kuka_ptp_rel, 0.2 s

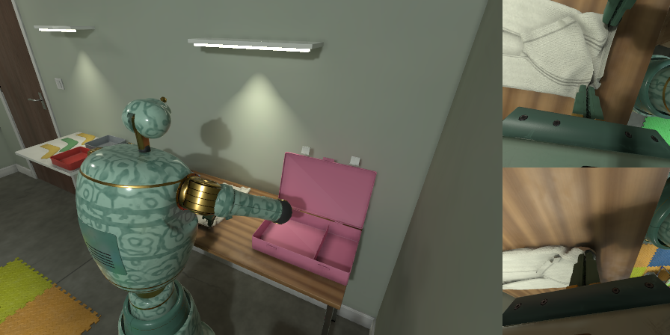R joints 68 39 -92 131 -155 86 -25, 333 -62 43, 10 31 -95, -99 -6 -12, 2. L joints 81 38 -106 130 73 -73 33, 337 68 39, 8 -31 -95, -100 -6 -7, 3. Torso joints 277. Base. Camera -480 -711 877, 78 42 -47, 48 -88 1

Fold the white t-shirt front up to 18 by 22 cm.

R: GRIP(1.1)
L: PTP_REL {A1 0.25, A2 -0.02, A3 0.13, A4 0.09, A5 0.38, A6 -0.13, A7 0.03}
L: GRIP(0.0)
